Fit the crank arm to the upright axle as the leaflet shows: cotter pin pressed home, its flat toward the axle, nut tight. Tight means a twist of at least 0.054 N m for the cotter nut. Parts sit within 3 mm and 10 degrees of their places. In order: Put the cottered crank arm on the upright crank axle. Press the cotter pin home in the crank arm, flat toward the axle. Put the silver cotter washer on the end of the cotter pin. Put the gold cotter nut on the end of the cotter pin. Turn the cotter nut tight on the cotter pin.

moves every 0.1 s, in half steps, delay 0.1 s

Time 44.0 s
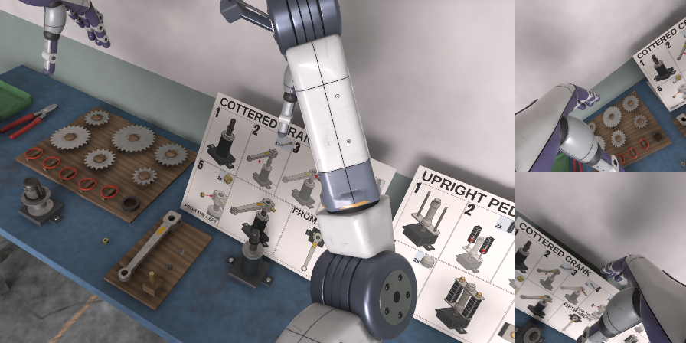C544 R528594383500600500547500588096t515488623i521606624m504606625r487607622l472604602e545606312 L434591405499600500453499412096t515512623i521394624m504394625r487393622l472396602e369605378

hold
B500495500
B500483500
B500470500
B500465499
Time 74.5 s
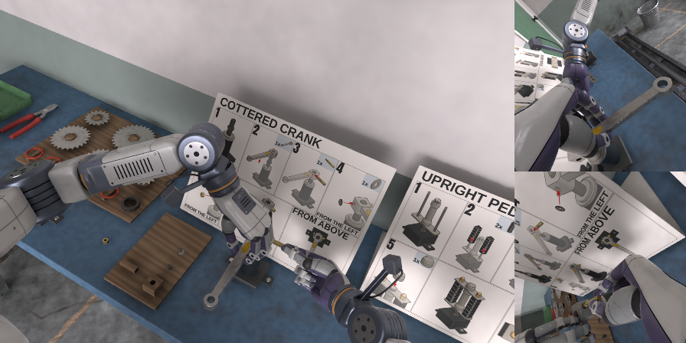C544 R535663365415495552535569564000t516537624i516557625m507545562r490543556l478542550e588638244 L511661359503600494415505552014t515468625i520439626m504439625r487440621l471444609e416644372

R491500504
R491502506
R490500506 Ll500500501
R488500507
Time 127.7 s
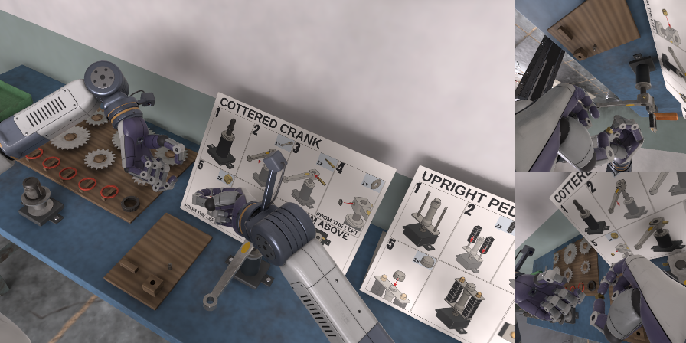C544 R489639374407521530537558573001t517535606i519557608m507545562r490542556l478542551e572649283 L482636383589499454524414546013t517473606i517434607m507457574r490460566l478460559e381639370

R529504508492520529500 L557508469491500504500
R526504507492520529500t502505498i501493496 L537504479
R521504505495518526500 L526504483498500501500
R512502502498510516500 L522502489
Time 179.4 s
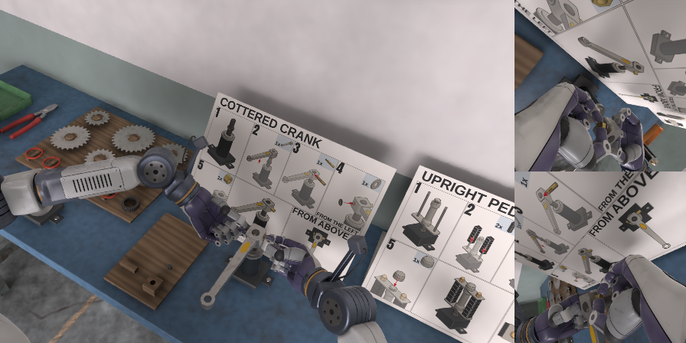C544 R522664371411500545534564568000t518535606i519555608m506545562r490543556l478542551e577663252 L515664373586502449483406469001t517466606i519444608m506457566r490459559l479460554e390652368

L501500504598500444500t501495498i501506497m500499498r500499498
L503498503594500444500t501494497m500499498r499499498l500499499e476536471
L503498501588502446500
L503498501577502455500t501496498i501504498
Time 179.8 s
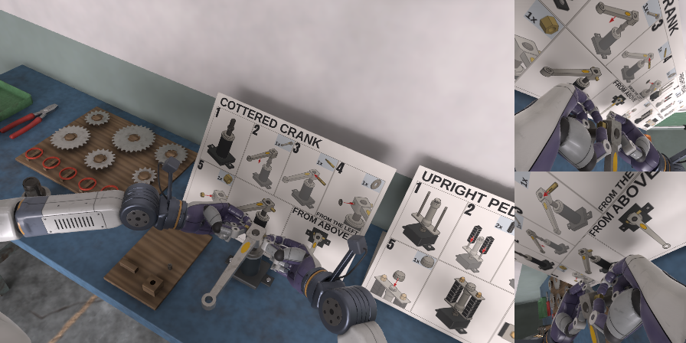C544 R522664371411500545534564568000t518535606i519555608m506545562r490543556l478542551e577663252 L515664374586503449454463419001t518465606i519444608m506455564r490458557l479459552e381661361

L503498501542500475500t500499500i500501500m500501501r501500501l500501500
L504498499499498498500t500502500i500499500l500501501
L503498497450498526500t500504500i500497500e500524485
L499500498418498548500t500504501i500496500e505506496
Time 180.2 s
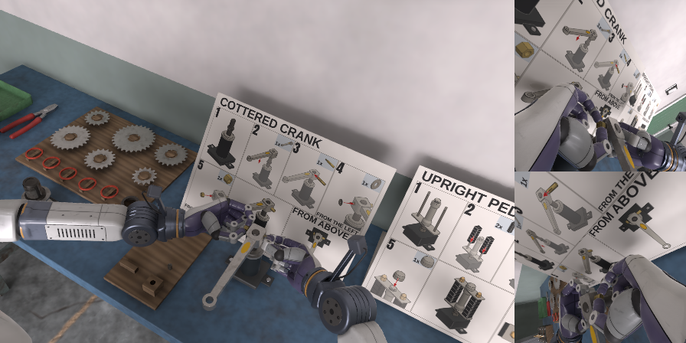C544 R522664371411500545534564568000t518535606i519555608m506545562r490543556l478542551e577663252 L515664374586503450450499414002t518466606i518443608m506456564r491458557l478459552e381659362

L497500499405498555500t500502500e513480516
L497500497404498555500i499497500m500500503r500501502l501501502
L497498499402498558500t500499500m500500506r500502503l501501504
L497498499402500558500m500500506r499501503l500501503
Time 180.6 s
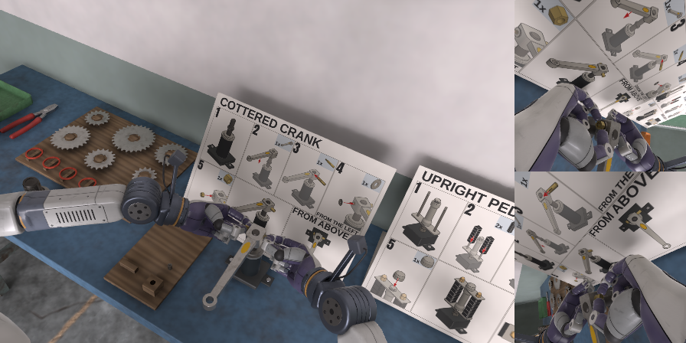C544 R522664371411500545534564568000t518535606i519555608m506545562r490543556l478542551e577663252 L515664373587501450464432437007t518469606i518438608m506456565r491458558l478459553e384657364

L499496498402500558500m500500506
L502494499401500559500t500495500i501505500m500500505r499501506l500501504
L502494499402500556500r500501505e575470522
L502494499412500550500t500499500i501505500
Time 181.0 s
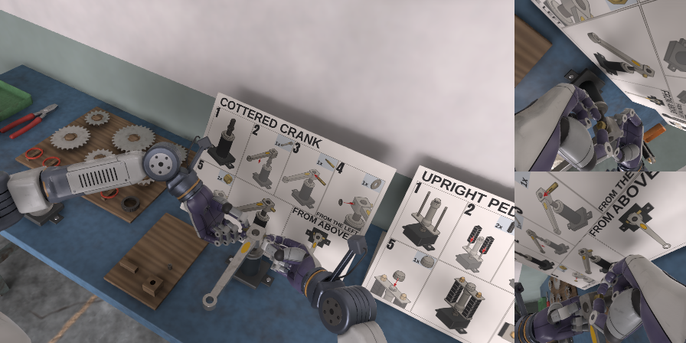C544 R522664371411500545534564568000t518535606i519555608m506545562r490543556l478542551e577663252 L515663373587501450502400501006t518468606i518438608m506456573r490459562l478461557e396650370

L501498502449500529500t500502500i500505500
Lt500500499i500502499
Lt501497498i501504497m500500497r500499498l500499498
Lt501494497i501506496r500500497l501500497
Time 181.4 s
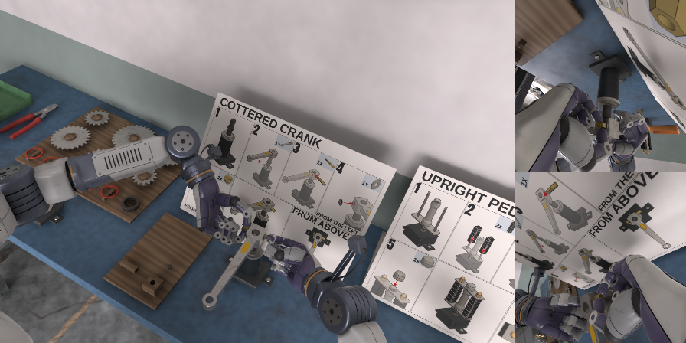C544 R522664371411500545534564568000t518535606i519555608m506545562r490543556l478542551e577663252 L515663373586501450524412540003t517467606i518443609m506456574r490460566l479461559e405648372

Lt501496498i501504497m500500497r500500497l501500497
Lt500498500i501503499m500500497r500500497l501499498
L501498502m500500497r500500497l500500498
Li500503499m500500497r500500497l500500498
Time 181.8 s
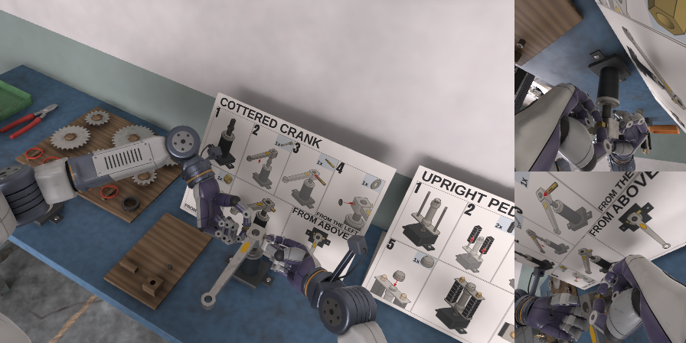C544 R522664371411500545534564568000t518535606i519555608m506545562r490543556l478542551e577663252 L515663373586501450524412540001t518466606i519443607m506456570r490460562l479461556e405648372

L501500502m500500497r500499498l500499498
L501500502
hold
hold
hold
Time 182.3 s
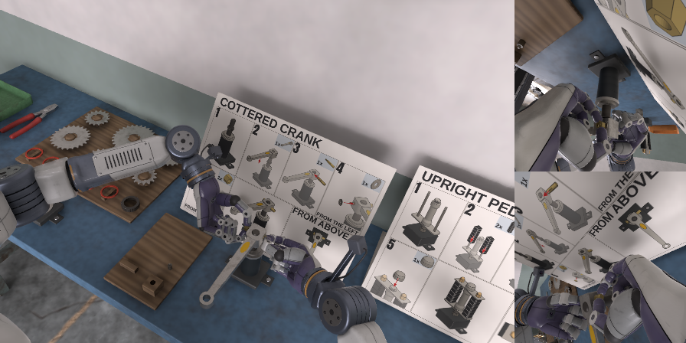C544 R522664371411500545534564568000t518535606i519555608m506545562r490543556l478542551e577663252 L515663373586501450524411540001t518466606i518443608m506456566r490459559l479459553e405647372

L501502502541500478500
L501502502581502455500
L500502500598502444500
L500502500598502444500t500497498i501504498m500500499r500499499
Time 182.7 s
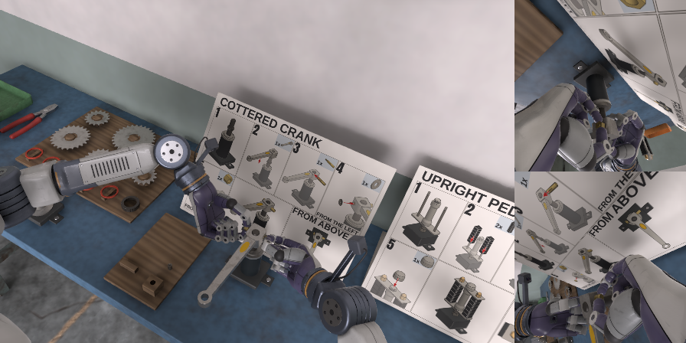C544 R522664371411500545535564568000t518535606i519555608m506545562r490543556l478542551e577663252 L515663373586502449504400504001t518466606i518443608m506456566r490459559l479459553e399649371

L500502500598502444500t500496498m500500498r500499498l500500499e434526474
L501500502598502442500i501505498m500499498l500499498e443532471
L499500503598502442500t501495498m500499498r499499498e454540466
L499500503596500443500t501494497i501506497e467544466
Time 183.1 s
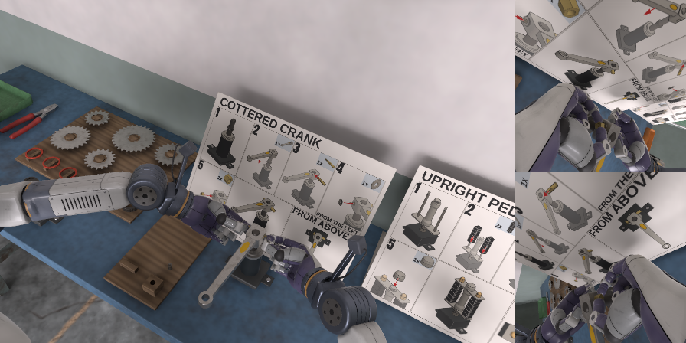C544 R522664371411500545534564568000t518535606i519555608m506545562r490543556l478542551e577663252 L515664373586502449465429438001t517465606i519444608m506455564r490458558l479459552e386655366

L501500502593500446500m500500499r500499499l500500499
L501500504587500448500t501494497i501507497
L500498504557500465500t500497499i500503499
Lt500501500i500499500l500500501
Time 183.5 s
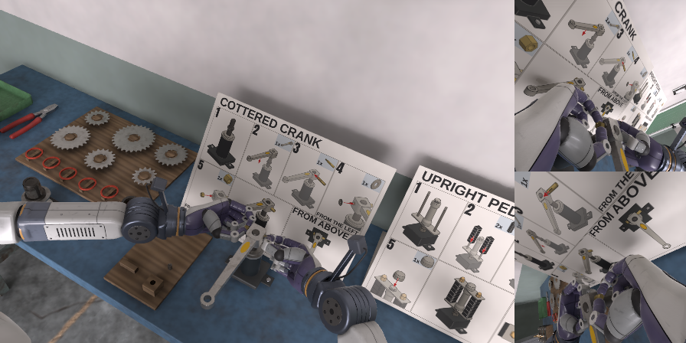C544 R522664371411500545534564568000t518535606i519555608m506545562r490543556l478542551e577663252 L516664374586503450450497414001t518465606i519444608m506455563r490457556l478458551e381660362

L498500501475500514500t500503500i500497500r500501500
L498500501435498536500t500504500i500496500e499520487
L497500499412498550500
L497500499405498555500t500502500
